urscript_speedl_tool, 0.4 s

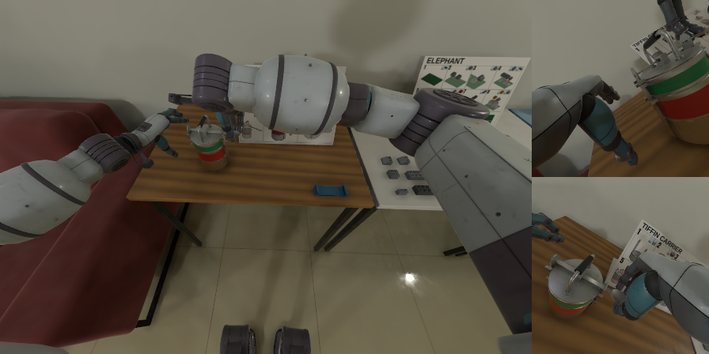R -109 394 475, -1 100 3, 13 -3 99, 25, tips 21 35 153, 30 82 154, 5 79 154. L -340 467 536, 19 82 54, -26 57 -78, 119, tips 22 14 151, 29 -128 154, 5 -130 155. Base. Head 3 54. Camera 560, 0 81 59, 100 0 0

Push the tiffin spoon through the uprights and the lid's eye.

speedl(in_tool([0.005, -0.001, -0.001, 0.00, 0.00, 0.00]), a=5) # right
rq_move(233) # right
set_thumb([0.000, 0.000, 0.000]) # right
set_index([0.000, 0.000, 0.000]) # right
set_middle([0.000, 0.000, 0.000]) # right
speedl(in_tool([0.000, 0.000, 0.000, 0.00, 0.00, 0.00]), a=5) # left
rq_move(0) # left
set_thumb([0.000, 0.000, 0.000]) # left
set_index([0.000, 0.000, 0.000]) # left
set_middle([0.000, 0.000, 0.000]) # left
set_base([0.000, 0.000, 0.000])
set_head([0.00, 0.00])
